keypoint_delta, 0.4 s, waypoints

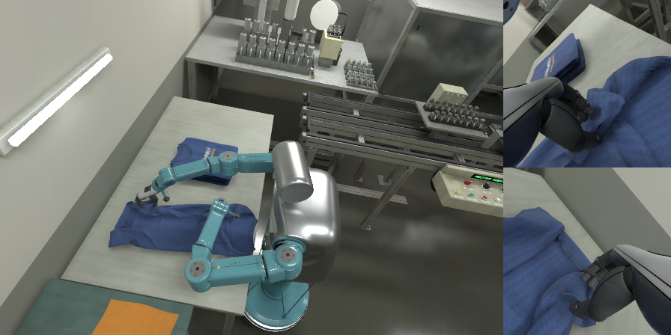R -355 1162 777, 0 100 0, -100 0 -9, 36, tips 15 21 124, 21 72 125, 4 73 125. L -6 1162 758, -1 100 0, 7 0 -100, 29, tips 15 -25 124, 21 -69 126, 4 -68 125. Base. Camera 1219, 9 73 68, 99 -13 0

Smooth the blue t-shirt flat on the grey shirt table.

R508480555504500510498500490t500500500i500500500m500500500 L501471494507500502494500500t500500500m500499500 B500500500
